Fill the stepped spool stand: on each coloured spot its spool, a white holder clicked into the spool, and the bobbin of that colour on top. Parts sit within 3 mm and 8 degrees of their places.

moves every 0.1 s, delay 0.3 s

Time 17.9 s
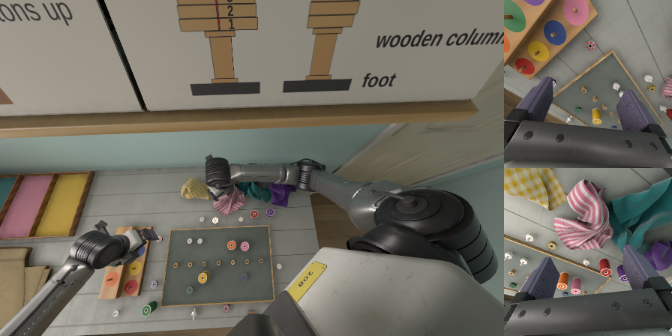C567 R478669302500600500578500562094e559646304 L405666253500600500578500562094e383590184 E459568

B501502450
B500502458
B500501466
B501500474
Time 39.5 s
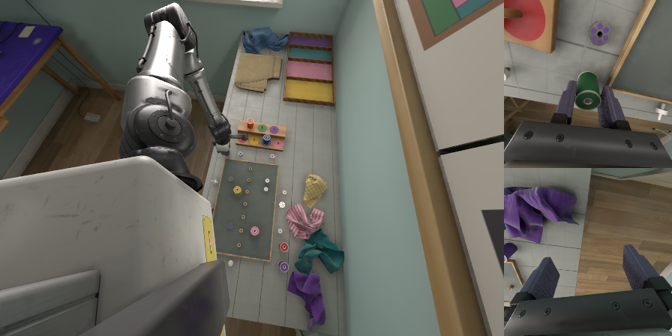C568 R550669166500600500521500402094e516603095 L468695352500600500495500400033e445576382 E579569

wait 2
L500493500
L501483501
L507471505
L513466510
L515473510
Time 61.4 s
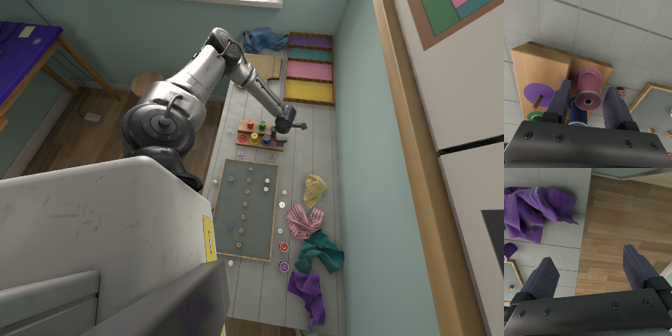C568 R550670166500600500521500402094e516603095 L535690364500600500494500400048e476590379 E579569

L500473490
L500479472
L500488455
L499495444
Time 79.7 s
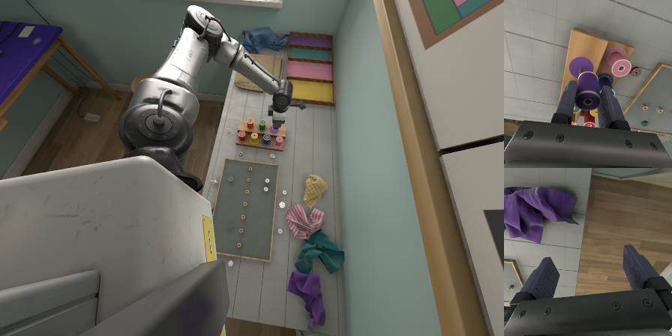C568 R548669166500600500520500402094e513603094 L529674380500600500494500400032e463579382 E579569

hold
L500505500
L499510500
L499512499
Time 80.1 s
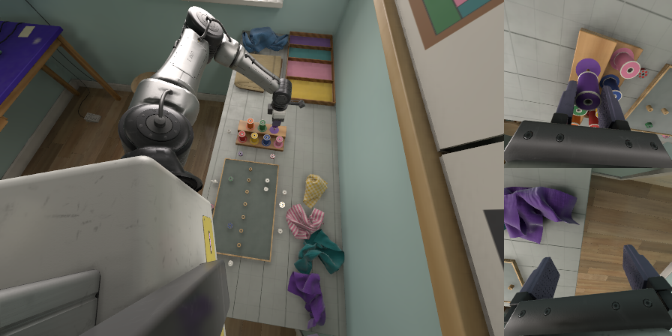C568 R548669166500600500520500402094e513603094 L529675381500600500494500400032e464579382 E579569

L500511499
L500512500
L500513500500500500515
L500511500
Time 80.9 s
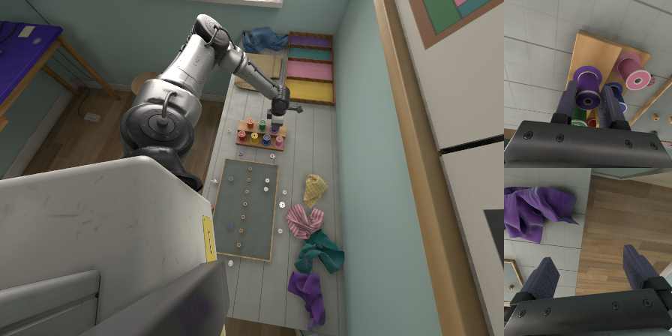C568 R548669166500600500520500402094e513603094 L529684381500600500494500400042e467584381 E579569

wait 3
L500491500
L500482500500500500486
L498474499
L493472494
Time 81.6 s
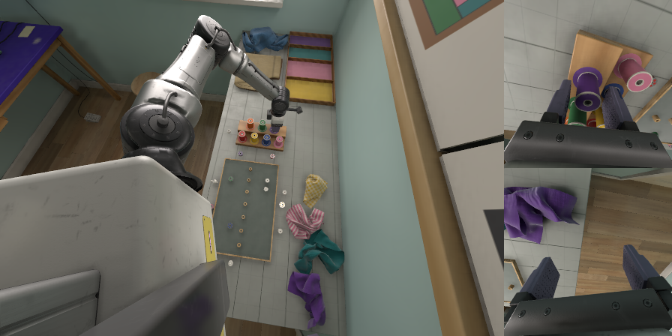C568 R548669166500600500520500402094e513603094 L529684381500600500494500400047e467583381 E579569

L481479484500501500500
L468490473
L459498466500502499500
L457500463499503499500
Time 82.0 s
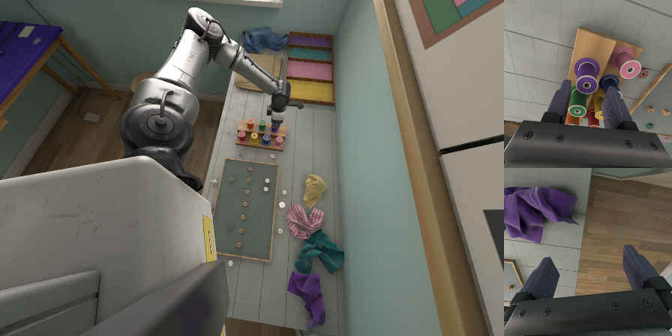C568 R548669166500600500520500402094e513603094 L527673379500600500494500400038e460578383 E579569

L456502463499504499500
L457503463499505498500
L457504463499505498500
L457505464499505498500
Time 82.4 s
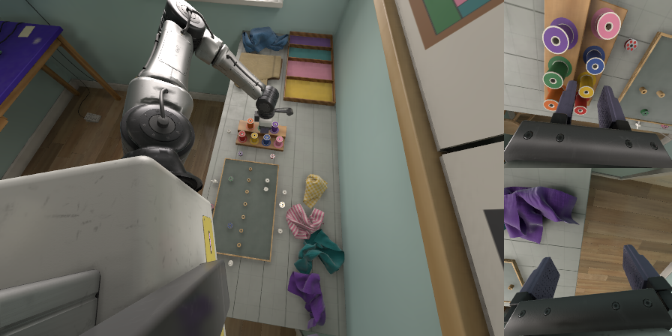C568 R548669166500600500520500402094e513603094 L510672365501600500490500401033e448573383 E579569

L458506464499506498500
L458507463499506498500
L457508463499506498500
L457509464499505498500
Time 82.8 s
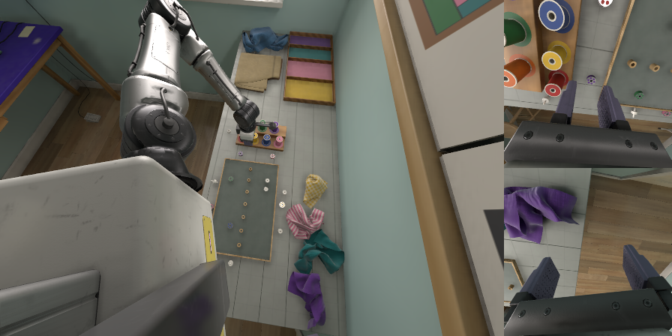C568 R548669166500600500520500402094e513603094 L492673349505600499483500402033e441569382 E579569

L458511464500505499500
L459514465500505499500
L460517465499505498500
L461520466499504498500
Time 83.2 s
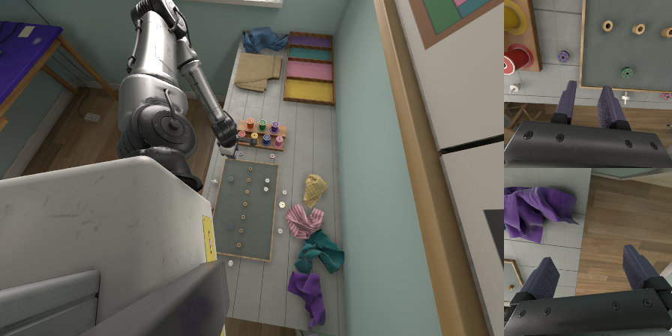C568 R548669166500600500520500402094e513603094 L471678332508600498474500404033e441572382 E579569

L465525470500503499500
L472528475
L482525485
L492518493
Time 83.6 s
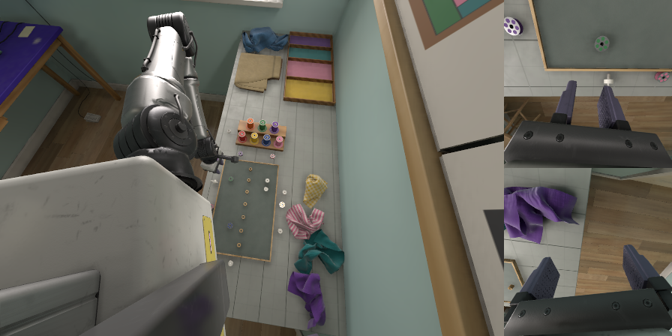C568 R548669166500600500520500402094e513603094 L457685319510599497469500405033e446586381 E579569

L498509499
L500503500
hold
hold
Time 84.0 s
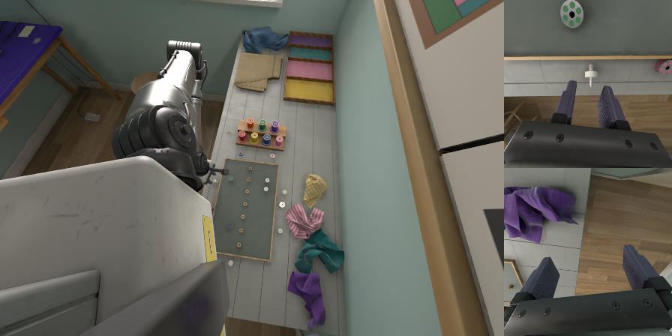C568 R548669166500600500520500402094e513603094 L450694314510599497468500405033e449596378 E579569

L500500500500502500500
L500500500500505500500
L500500500500507500500
L500499501500508500500
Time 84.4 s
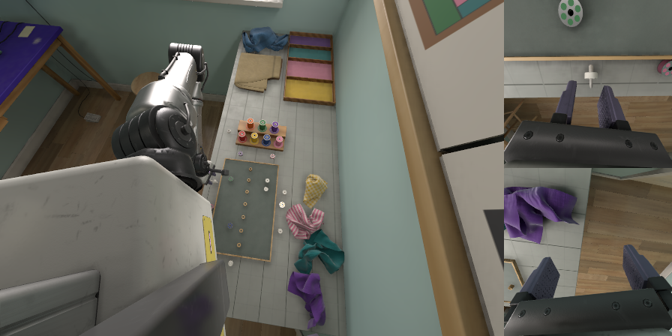C568 R548669166500600500520500402094e513603094 L450694314510599497467500406033e449596378 E579569

L500499500501509500500
L500500500501510500500
L500500499500511500500
L500500500500511500500
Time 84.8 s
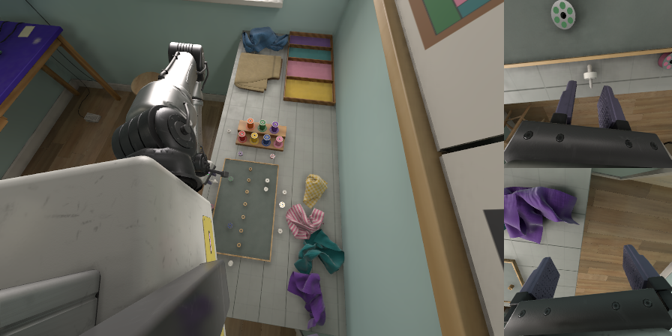C568 R548669166500600500520500402094e513603094 L450694314509599496456501410033e450595378 E579569

L500499500501510499500
L500500500501510499500
L499500500500510500500
L500500500500510500500e496498500
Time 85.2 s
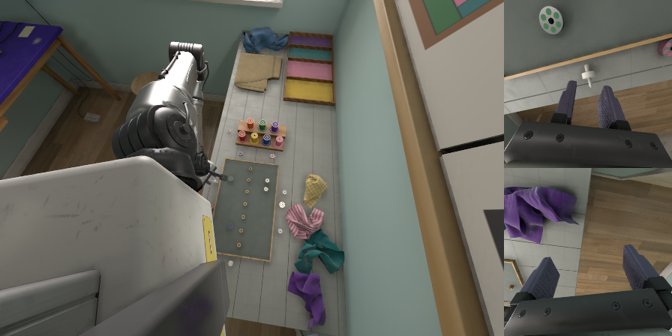C568 R548669166500600500520500402094e513603094 L450694314509599495441502419033e450595378 E579569

L500499500501510500500
L499499500501510500500
L500500500501510500500
L500500500500510500500
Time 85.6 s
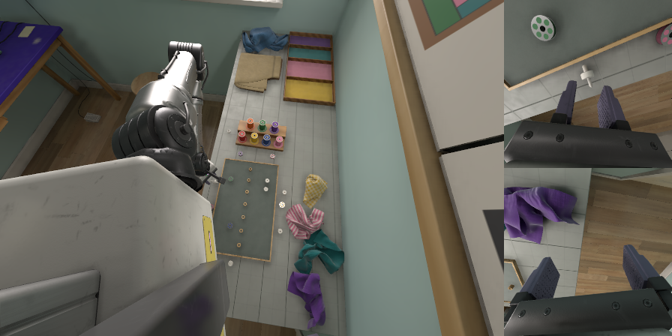C568 R548669166500600500520500402094e513603094 L450694314509599495431502427033e449595378 E579569

L500500499500510500500
L500499500501510500500
L501499500501511500500
L501500500500511500500
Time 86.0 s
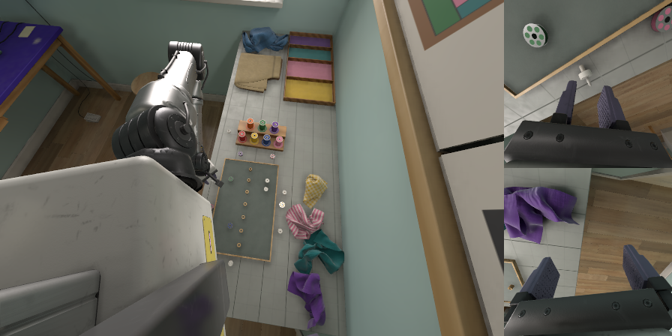C568 R548669166500600500520500402094e513603094 L450694314508600494421503438033e450595378 E579569

L500500499500510500500
L499500500501510500500e495499500
L500500500501510500500
L499500500500510500500
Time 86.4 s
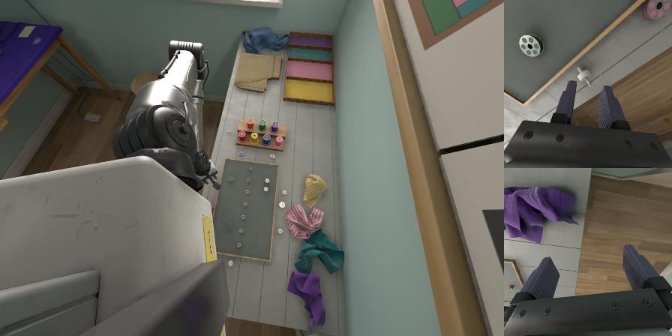C568 R548669166500600500520500402094e513603094 L450694314507600494413503451033e450595379 E579569

L501500500500510499500
L500499500501510500500
L500499500501510500500
L500500499500510500500
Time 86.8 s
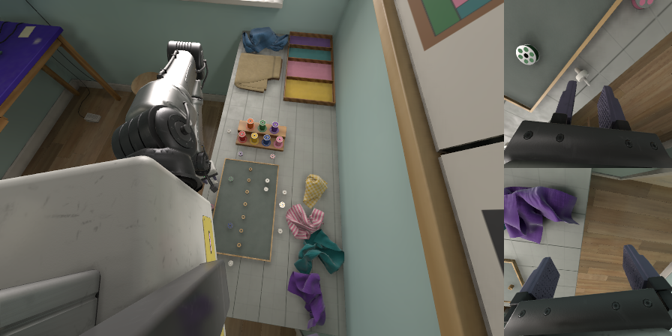C568 R550669166500600500521500402094e516603095 L451694313507600494406504466033e450595378 E579569

L500500499500510500500
L500500500501510500500
L500499500501510500500
L500500500500510500500
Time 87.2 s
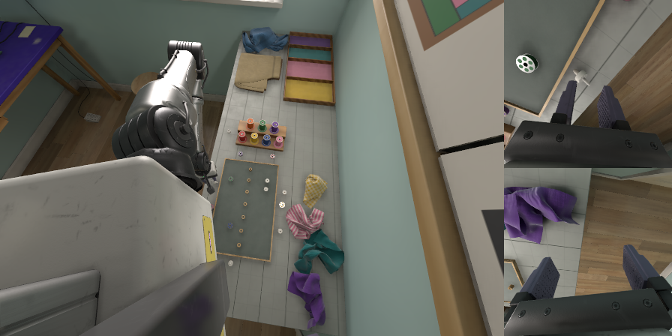C568 R550669166500600500521500402094e516603095 L451694313506600493402504479033e450595378 E579569

L500500500500511500500e496499500
L500500500501511499500
L499499499501510500500
L500499499500510500500
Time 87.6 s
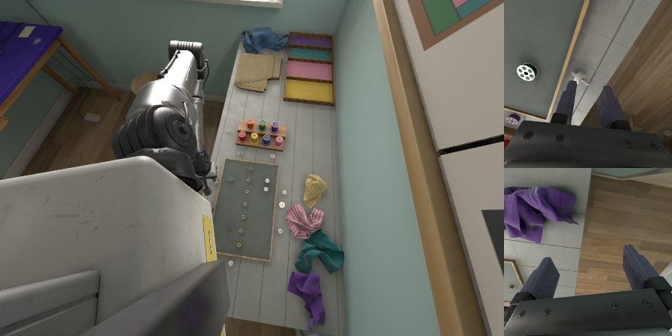C568 R550669166500600500521500402094e516603095 L451694313505600493400504494033e450595378 E579569

L501500500500510500500
L500500500501510500500
L500500500501510500500
L500500499500510500500
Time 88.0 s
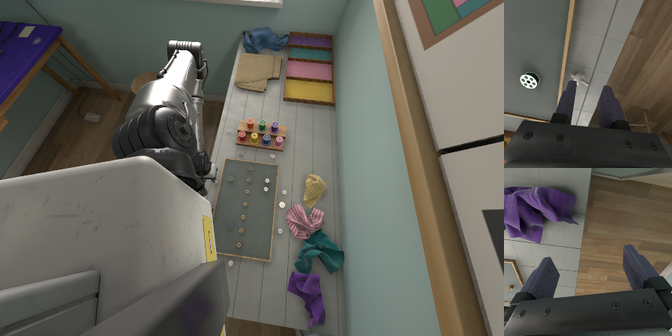C568 R548669166500600500520500402094e513603094 L450693313504600494401505512033e450594379 E579569

L500500500500510500500
L500500500501510499500
L500500500501510499500
L500500499500510500500
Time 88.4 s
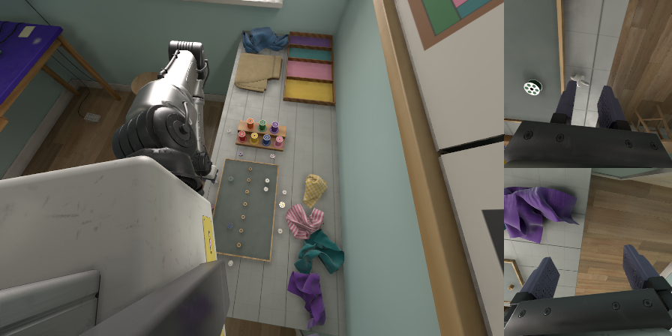C568 R548669166500600500520500402094e513603094 L450693313503600494403504525033e450595379 E579569

L500499500500510500500
L500499500501510500500
L499500500501510500500
L500500500500511500500
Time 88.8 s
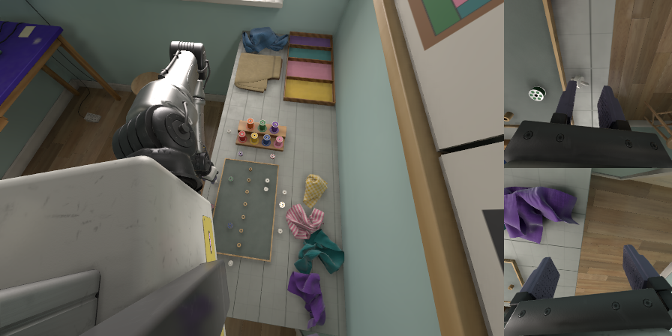C568 R548669166500600500520500402094e513603094 L450693313503600494408505539033e451595379 E579569

L500500500501511500500
L500500500501510500500
L500500499500510500500e496500500
L500500500500510500500
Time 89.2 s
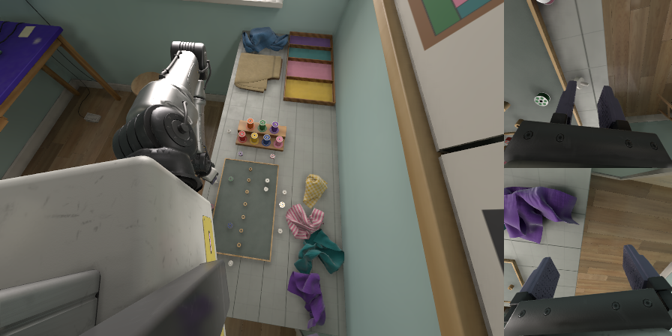C568 R548669166500600500520500402094e513603094 L450693313502600495415505553033e452595379 E579569

L499500501501510500500
L501500500501510500500
L501500499501510500500
L500500500500510500500
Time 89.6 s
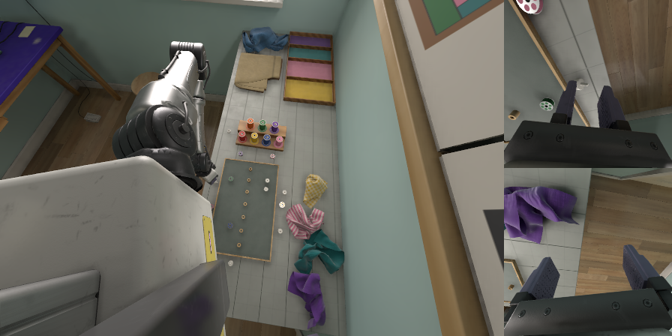C568 R548669166500600500520500402094e513603094 L450693313501600495424504565033e451595379 E579569

L500500500500510500500
L500500500501510500500
L500500499501510500500
L500500499500510500500
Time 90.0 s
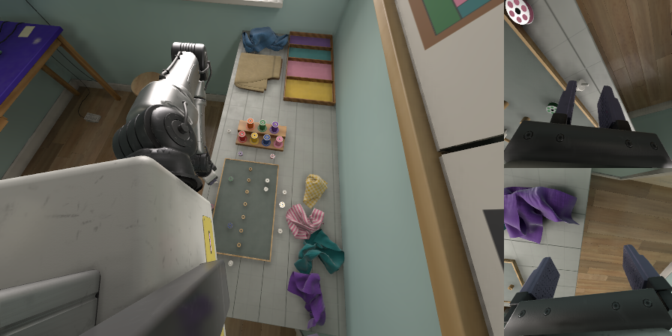C568 R548669166500600500520500402094e513603094 L450693313501600496434504575033e452595379 E579569

L500500500500510500500e495500499
L500500500501511499500
L499500500501511500500
L501500500500510500500
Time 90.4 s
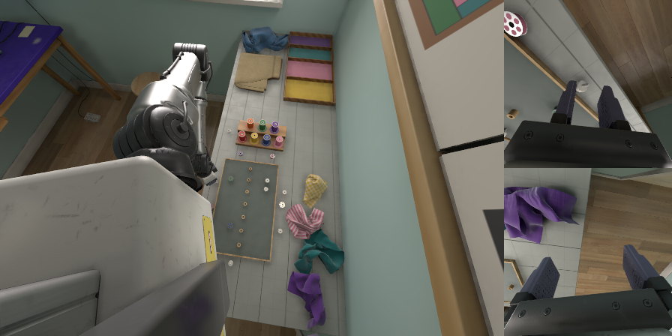C568 R548669166500600500520500402094e513603094 L450693313500600497448503585033e452596378 E579569

L501500500500510500500
L499500500501510500500
L499500500501510500500
L501501499500510499500
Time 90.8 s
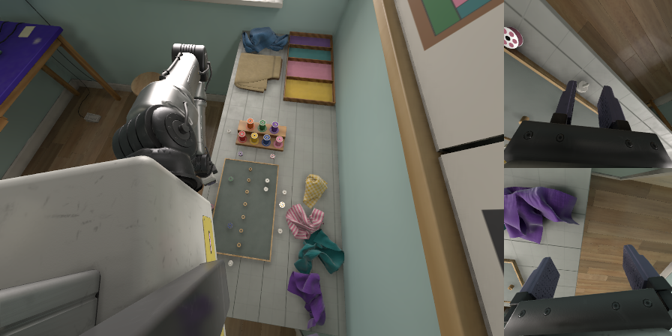C568 R548669166500600500520500402094e513603094 L450693313500600497462502592033e452596378 E579569

L501501500500510499500
L500500500501510500500
L500500500501510500500e497500500
L500500500500510500500
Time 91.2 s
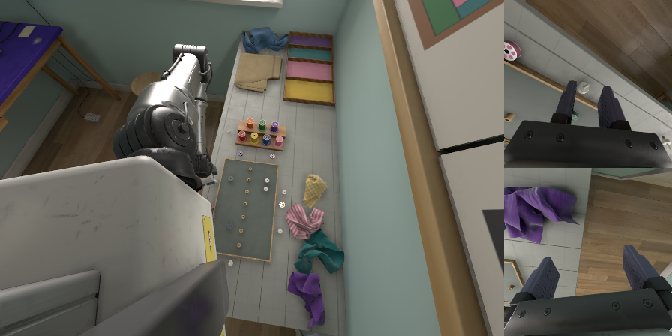C568 R548669166500600500520500402094e513603094 L450693313500600498474502597033e453597378 E579569

L499500501500510500500
L500500501501510500500e498501500
L500501500501511500500
L500501499501510500500
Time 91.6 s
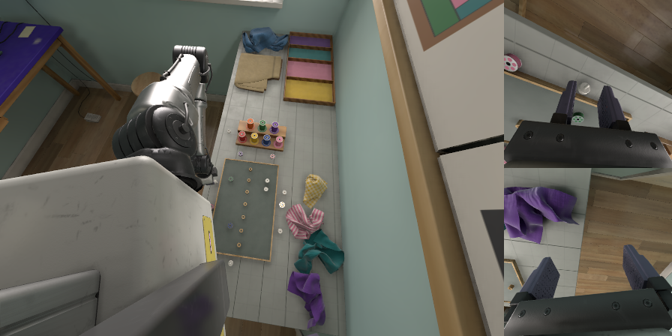C568 R550670166500600500521500402094e516603095 L451694312500600498488502599033e453597378 E579569

L501500500500510500500
L501500500500510500500
L500500500500508500500
L499500500500506500500
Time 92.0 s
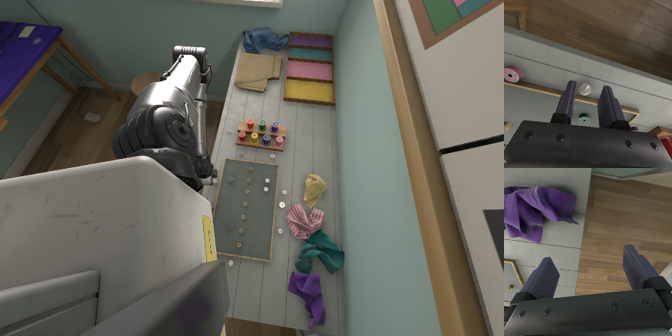C568 R548669166500600500520500402094e513603094 L450693313500600500506501600033e452598378 E579569

hold
hold
hold
L500507499500501500500
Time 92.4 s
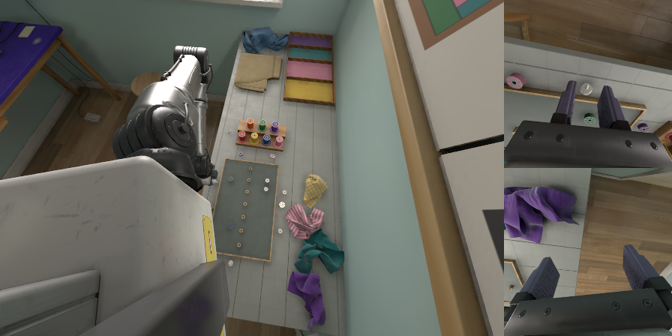C568 R548669166500600500520500402094e513603094 L450693313500600500513500599033e453598378 E579569

L500513499
L500516499500501500500
L500515500500500500477
L500512500
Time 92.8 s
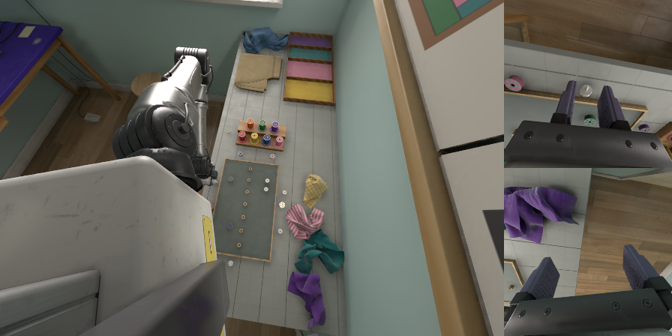C568 R548669166500600500520500402094e513603094 L450696313500600500514500599033e454600377 E579569

L501508500
hold
L500501500
hold
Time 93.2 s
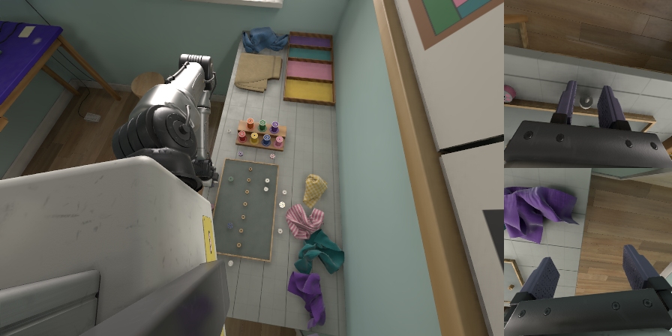C568 R548669166500600500520500402094e513603094 L450701312500600500514500599032e455603376 E579569

hold
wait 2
L500493500
L500486501501501500500
L501482503503505502500
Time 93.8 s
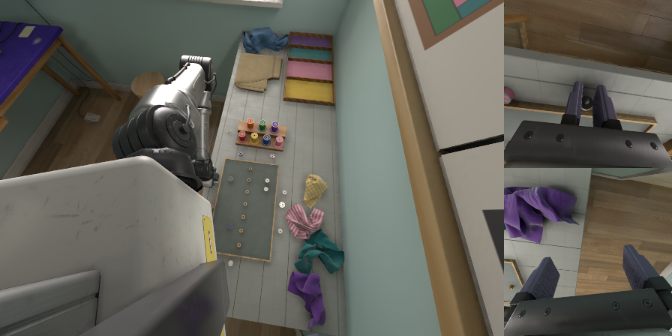C568 R548669166500600500520500402094e513603094 L450702312500600500514500599018e455604376 E579569

L503481505506509503500
L505482507507511504500e498492503
L506484509507511504500e498492503
L505489508505508504500e500495501
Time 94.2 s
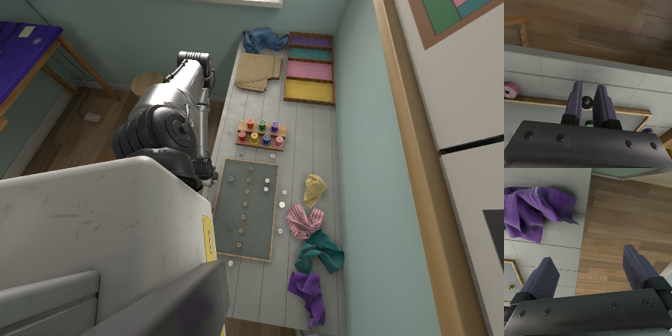C568 R548669166500600500520500402094e513603094 L451696313498600503519498598018e455600377 E579569

L505494506504505502500
hold
hold
L500500500
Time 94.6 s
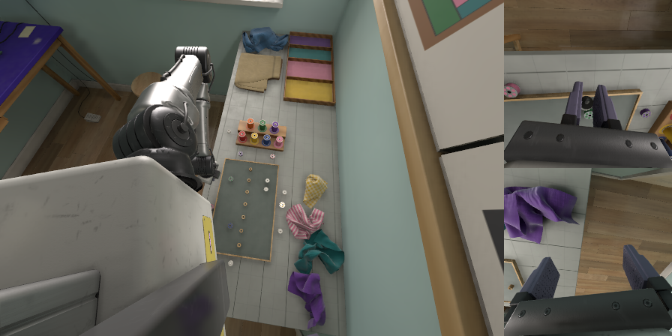C568 R548669166500600500520500402094e513603094 L453690316494599512532491594018e454597378 E579569

hold
L500499500
L501496501499498502500
L502492504498495503500
L506488511496490505500
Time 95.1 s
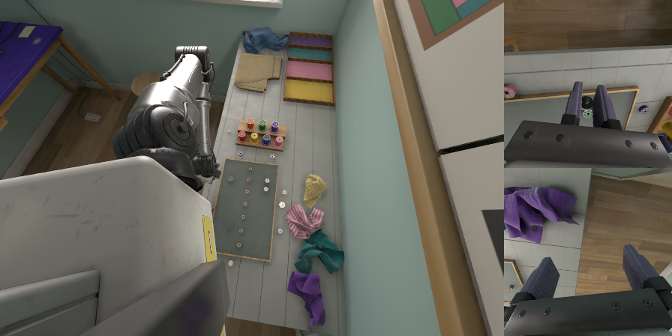C568 R548669166500600500520500402094e513603094 L453690317494599513533490594018e454597378 E579569

L509485517495487507500
L512485521494485509500
L513487522494484509500
L514489523494484509500
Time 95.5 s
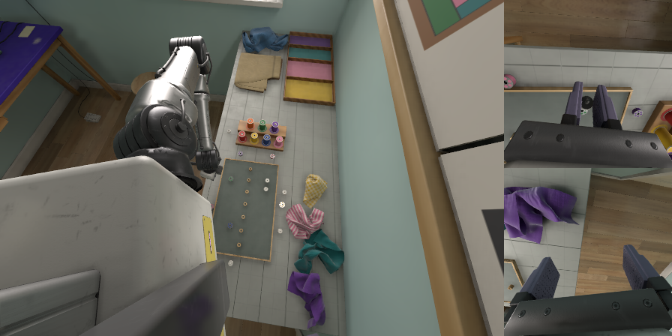C568 R548669166500600500520500402094e513603094 L455685321485599507522496598018e451588381 E579569

L514490523494484509500
L515491524494484509500
L515491524494484509500
L514492523494483509500
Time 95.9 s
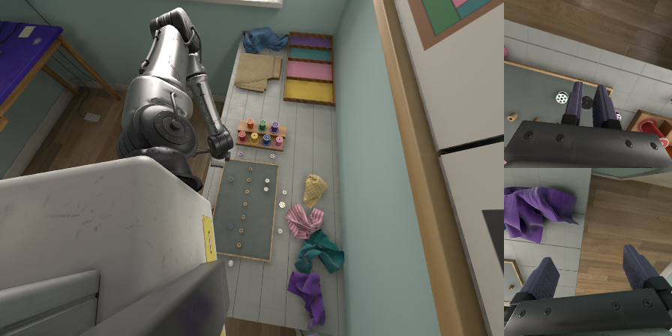C568 R548669166500600500520500402094e513603094 L461680331472596493498506600018e445576382 E579569

L514492523494483509500
L515493524494484509500
L516493524494484509500
L516493523493484508500
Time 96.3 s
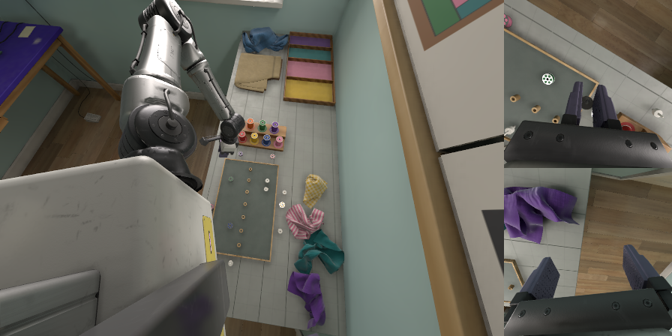C568 R548669166500600500520500402094e513603094 L467676341464590477473513595018e442571382 E579569

L516493523493484508500
L516494524494484509500
L516494524494484509500
L516494524494484509500
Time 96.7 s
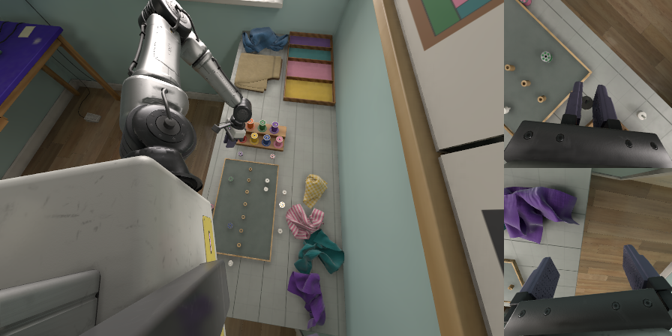C568 R548669166500600500520500402094e513603094 L474673351460582460450517585018e443571382 E579569

L517495524494484509500
L517496524494484509500
L517496524494484509500
L517496525494484509500
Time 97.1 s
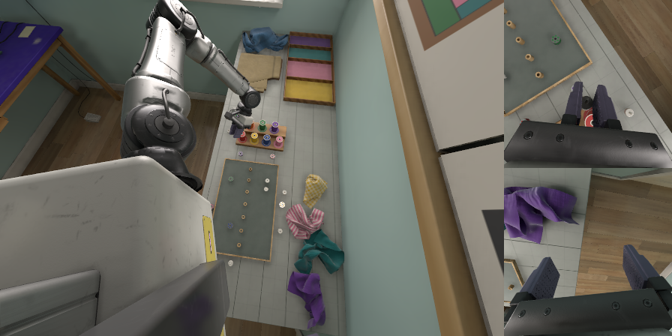C568 R548669166500600500520500402094e513603094 L482671362462572441427516566018e447574382 E579569

L517497525494484509500
L517498524494484509500
L517499524494485509500
L517500523495486508500
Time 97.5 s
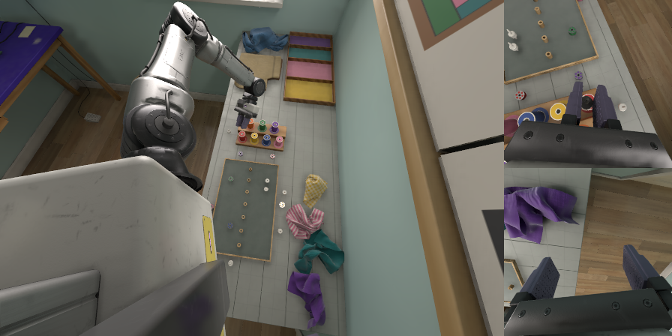C568 R548669166500600500520500402094e513603094 L488669372468562428413511548018e454579382 E579569

L515502521495486508500e524518496
L510505515496490506500
L506505508498494503500
L502504502
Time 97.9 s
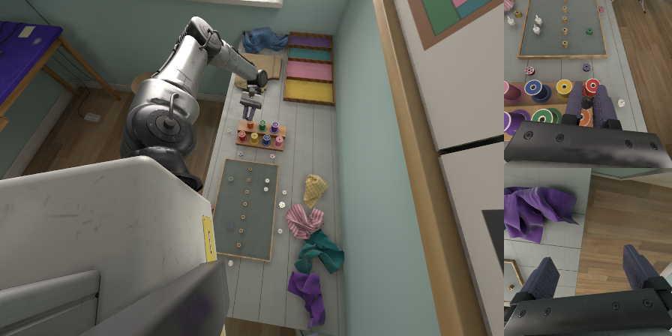C568 R548669166500600500520500402094e513603094 L495669381478552418404503528018e463586381 E579569

L500502500500499501500
hold
L500500500
hold
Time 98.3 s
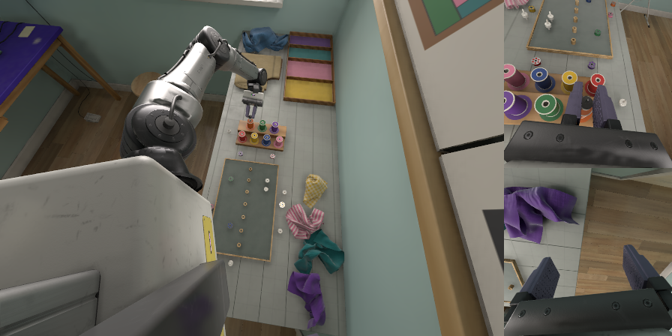C568 R548669166500600500520500402094e513603094 L497670383481550416402500522018e467589380 E579569

L500503501
L500507501
L500509500
L500509500
L500509500e501511497
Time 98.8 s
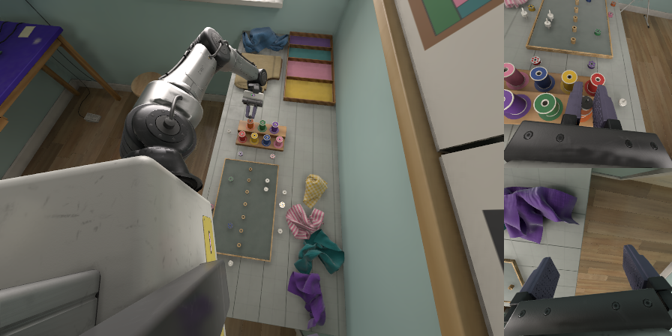C568 R548669166500600500520500402094e513603094 L497672384481550415402500522018e468591380 E579569

L500509500e500511496
L500508500e501509497
L500508500e501506497
hold
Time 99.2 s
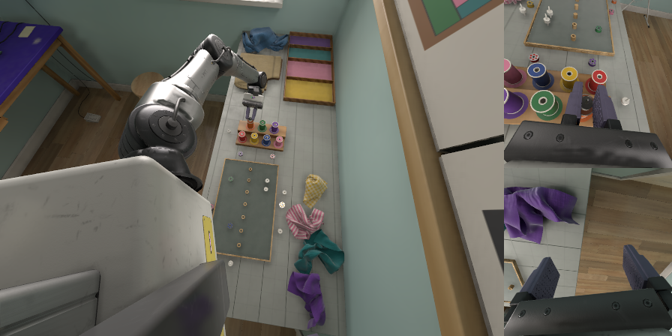C568 R548669166500600500520500402094e513603094 L497675384481549415402500522018e469595378 E579569

L500504499
L500498499
L500493500
L500492500
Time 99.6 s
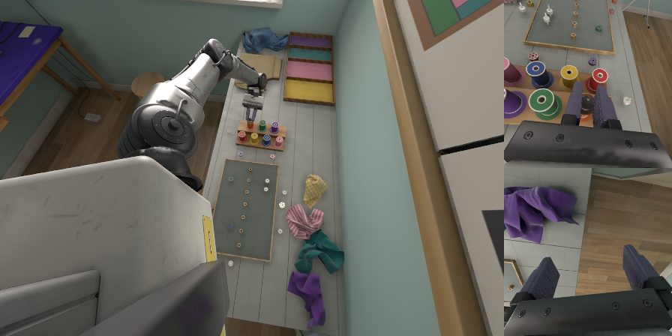C568 R548669166500600500520500402094e513603094 L497676384481549415402500522018e469596378 E579569

hold
hold
hold
L500504500
